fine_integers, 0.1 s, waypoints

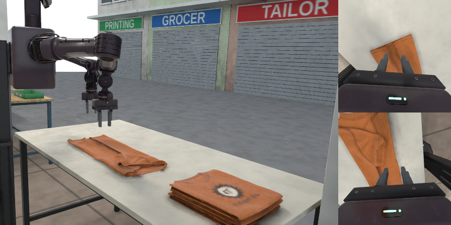R 331 -206 200, 0 0 -100, -100 -1 0, 36. L 403 242 180, 0 0 -100, 94 -33 0, 36. Base. Camera -152 -1579 524, 51 84 -18, 86 -51 5
33081,-20596,20017,-22300,22122,35,3569,40285,24238,17994,25603,18148,32,3618,0,0,0

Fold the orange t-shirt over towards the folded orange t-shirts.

33159,-20660,19969,-22345,22178,73,3563,40311,24201,17976,25517,18246,-59,3618,-3908,7853,-1381
